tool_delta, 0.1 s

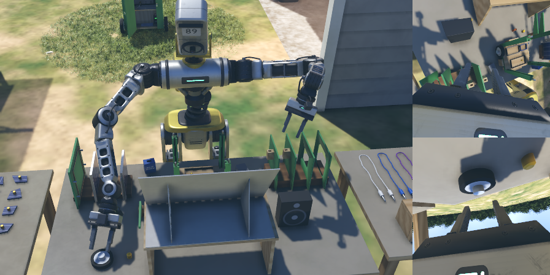R -383 1266 1017, -14 58 -81, 98 0 -17, 50. L 324 1006 1357, -32 91 -27, -91 -21 37, 45. Base. Camera 1334, 0 61 80, 100 0 0

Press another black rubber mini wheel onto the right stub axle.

R518502514500499500500 L500500500 B500500500
